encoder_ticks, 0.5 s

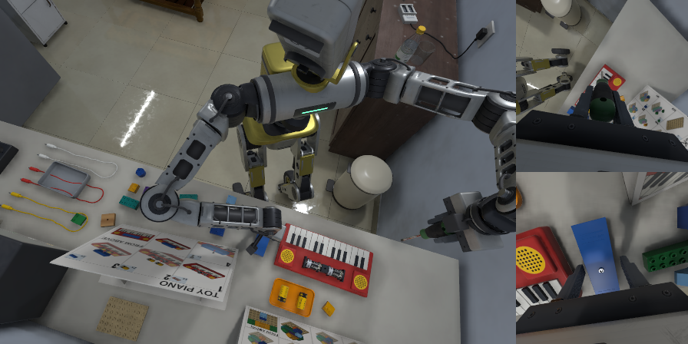R joints 77 50 -105 121 70 -73 -68, 340 -179 29, 0 0 -100, -60 -80 0, 64. L joints 114 33 -92 79 -72 105 127, 488 177 352, 0 0 -100, 98 -18 -1, 33. Torso joints 403. Base. Camera 478 -294 937, -37 16 -92, 27 96 6
2927,2618,853,3420,2840,1213,1271,64,3343,2426,1006,2945,1226,3245,3497,33,403,0,0,2048

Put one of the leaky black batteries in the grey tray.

2988,2565,934,3393,2945,1128,1463,57,3341,2427,1005,2947,1224,3243,3497,23,405,0,0,2048
